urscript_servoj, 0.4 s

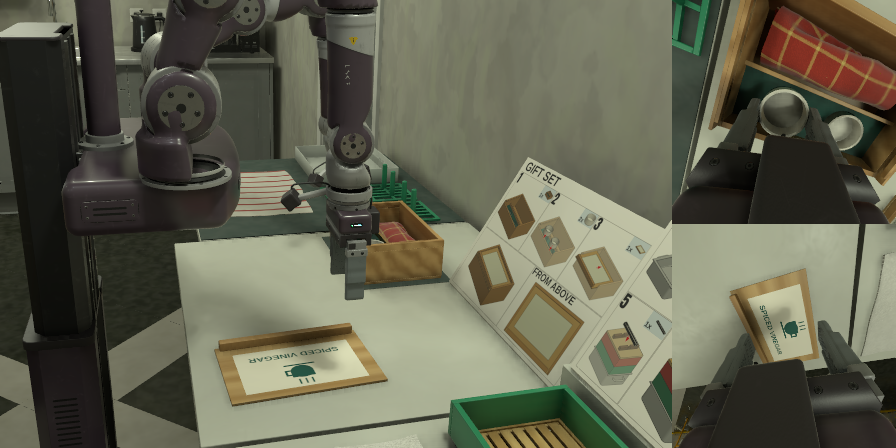R joints 4 15 42 121 4 2 -8, 300 -204 1010, 0 0 -100, 0 -100 0, 85. L joints 12 53 15 108 1 -11 -1, 453 273 934, 26 6 -96, 22 -97 0, 61. Torso joints 871. Base. Camera 30 -1201 1486, 23 91 -35, 97 -24 2
servoj([0.0668, 0.2699, 0.7324, 2.1079, 0.0691, 0.0266, -0.1310]) # right
rq_move(25) # right
servoj([0.2095, 0.9210, 0.2646, 1.8837, 0.0244, -0.2002, -0.0088]) # left
rq_move(89) # left
set_torso([0.871])
set_base([0.000, 0.000, 0.0000])

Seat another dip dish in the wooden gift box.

servoj([0.0671, 0.2690, 0.7335, 2.1080, 0.0701, 0.0262, -0.1321]) # right
servoj([0.2062, 1.0025, 0.2848, 1.8230, 0.0217, -0.2432, -0.0031]) # left
rq_move(116) # left
